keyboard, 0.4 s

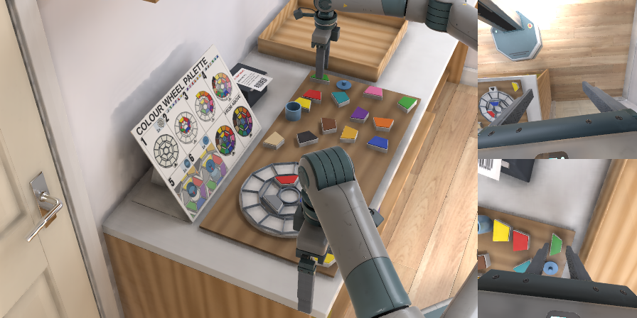R 233 1247 1748, 0 100 0, 35 0 94, 44. L 115 968 725, 0 100 0, -38 0 -93, 128. Base. Camera 1302, -2 68 73, 100 3 0

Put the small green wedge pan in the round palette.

R> a1 f3 s1
